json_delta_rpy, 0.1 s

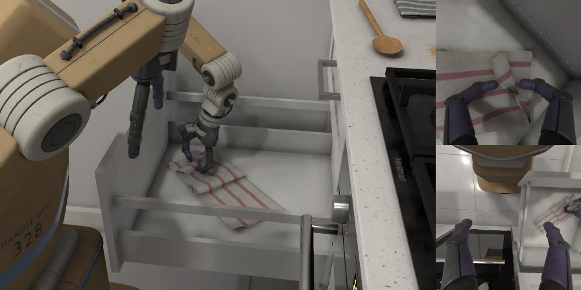R 327 44 834, -12 0 -99, 0 100 0, 126, tips 0 -74 146, 0 74 147. L 307 470 451, -32 -3 -95, -65 73 20, 34, tips 0 26 130, 0 -25 130. Camera 542 -623 1245, -13 83 -55, 99 15 0

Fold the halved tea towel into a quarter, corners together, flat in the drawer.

{"left": {"position": {"x": -4.5, "y": 1.8, "z": -1.2}}}
